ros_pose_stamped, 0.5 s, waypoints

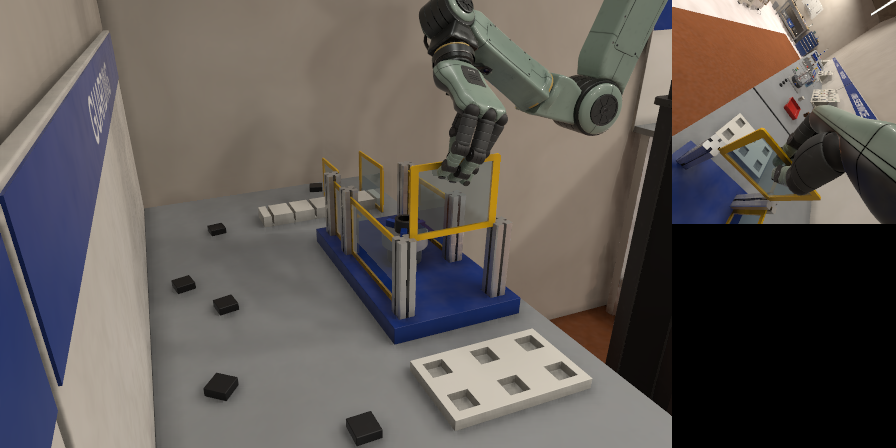R 541 161 266, 29 9 -95, -17 99 4, 0, tips 20 43 149, 27 61 150, 5 62 148, -16 60 146. Base. Camera 900 873 532, -20 -89 -41, -97 23 -4
pose: {position: {x: 0.5410, y: 0.1607, z: 0.2662}, orientation: {x: -0.079, y: 0.985, z: 0.034, w: 0.149}}
gripper: {position: 0.0000}
thumb: {thumb_x: 0.0201, thumb_y: 0.0430, thumb_z: 0.1486}
index: {index_x: 0.0269, index_y: 0.0608, index_z: 0.1503}
middle: {middle_x: 0.0047, middle_y: 0.0619, middle_z: 0.1485}
ring: {ring_x: -0.0164, ring_y: 0.0598, ring_z: 0.1456}
base: {forward: 0.0000, left: 0.0000, turn_left: 0.000}

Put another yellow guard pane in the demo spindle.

pose: {position: {x: 0.5415, y: 0.1612, z: 0.1861}, orientation: {x: -0.079, y: 0.986, z: 0.027, w: 0.146}}
thumb: {thumb_x: 0.0220, thumb_y: 0.0579, thumb_z: 0.1436}
index: {index_x: 0.0266, index_y: 0.0546, index_z: 0.1481}
middle: {middle_x: 0.0047, middle_y: 0.0615, middle_z: 0.1483}
ring: {ring_x: -0.0165, ring_y: 0.0587, ring_z: 0.1445}
base: {forward: -0.0002, left: 0.0000, turn_left: 0.000}
